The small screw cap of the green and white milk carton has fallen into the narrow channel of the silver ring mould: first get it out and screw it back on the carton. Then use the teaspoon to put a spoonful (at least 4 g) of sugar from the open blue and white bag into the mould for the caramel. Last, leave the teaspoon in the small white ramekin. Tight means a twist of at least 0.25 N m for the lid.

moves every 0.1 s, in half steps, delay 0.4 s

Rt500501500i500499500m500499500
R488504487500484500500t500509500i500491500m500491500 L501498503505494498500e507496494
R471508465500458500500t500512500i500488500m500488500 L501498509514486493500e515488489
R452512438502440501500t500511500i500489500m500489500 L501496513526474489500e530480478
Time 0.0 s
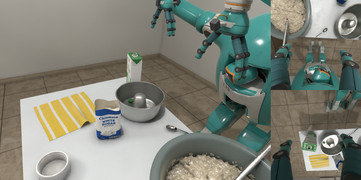C532 R535550470500600500549500413126t500425646i512574647m488574647e554527533 L566551373500600500451500587126t500575645i512426647m488426647e595519310

R433518413502436501500t500508499i500490499m500490499 L503496519536462484500e536490469
R426526404502436501500t500506500i500489500m500489500 L500494522541456484500
R427538408500436500500t500506500i500489500m500489500 L494500526542456482500
R437554421500436500500t500506500i500488500m500488500 L481504531542456480500e508550475
R450568435500436500500t500507500i500489500m500489500e480490464 L468506537542456480500e500554483
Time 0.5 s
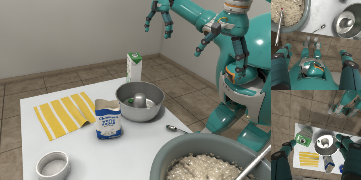C532 R527552460500600501575501433106t500438646i512561647m488561647e551521528 L566550375505599514438492578126t500575645i512426647m488426647e599516307

R461582448500436500500t500508500i500489500m500489500e471498450 L451510541542456482500
R468592455500434500500t500509500i500488500m500488500e470504451 L437514546542456482500
R474602462500436500500t500509500i500488500m500488500e472512457 L424522550541458484500
R479610472500436500500t500509500i500488500m500488500 L412532553541458484500
R479608477500442500500t500508500i500494500m500494500 L404530557541458484500
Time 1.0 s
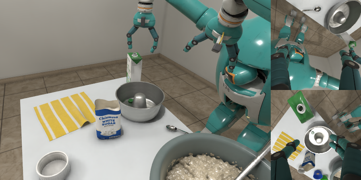C532 R511566439500600502599500487080t500447646i512544647m488544647e540509508 L561550385507584554410482540126t500575645i512426647m488426647e603525300

R480608479500452500500t500511500i500494500m500494500 L404530557541456484500
R487582484500468500500t500512500i500496500m500496500 L429524543530468488500
R494536493498486499500t500512500 L467512519513486494500
R498506499497496501500t500507498i500493498m500493498
Rt500504500i500499500m500499500
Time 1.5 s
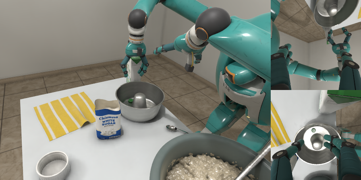C532 R504594430500600504590498543052t500460646i512529647m488529647e532513495 L538556400492558581400491496126t500575645i512426647m488426647e597539303

hold
R500514500
R499538497500498500500e490520492
R500550496e489520485
R497546497e491514484
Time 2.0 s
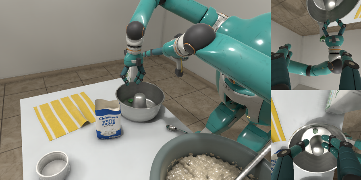C532 R503602429499600503585499553033t500473645i512523646m488523646e530515490 L531558404485550585401497485126t500575645i512426647m488426647e594545306

R499532497e494512489
R500516500
hold
hold
R500502500
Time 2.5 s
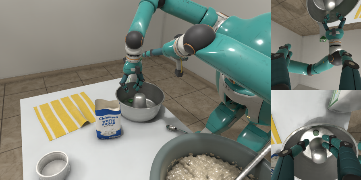C532 R502612428499600504585499553034t500474646i512525647m488525647e528519488 L531558404485551585401497485126t500575645i512426647m488426647e594545306

R499512502
R499526504
R498544506500502500500
R496552505
R497546503
R498532499
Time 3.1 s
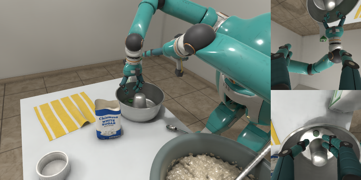C532 R502614428499600503585499553034t500474646i512525647m488525647e528520487 L531558404485551585401496485126t500575645i512426647m488426647e594545306

R500526500
R500524500
R500516500
R502510501t500499500
hold
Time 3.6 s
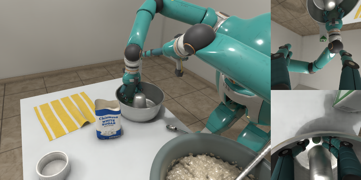C532 R502625429500600504585499553034t500474646i512525647m488525647e526524483 L531558404485551585401496485126t500575645i512426647m488426647e594545306

hold
Rt500505500i500495500m500495500
hold
Ri500494500
Rt500505500i500494500m500496500
Ri500495500m500496500
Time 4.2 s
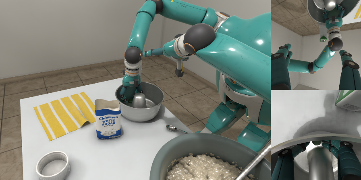C532 R501627429499600503585499553033t500475645i512525647m488525646e525525483 L531558404485551585401496485126t500575645i512426647m488426647e594545306

Rt500505500i500494500m500496500
Rt500501500i500499500m500496501
R503508503i500499499m500501500
R503504503t500504498i500497498m500498499
R501502503t500508498i500494498m500497499
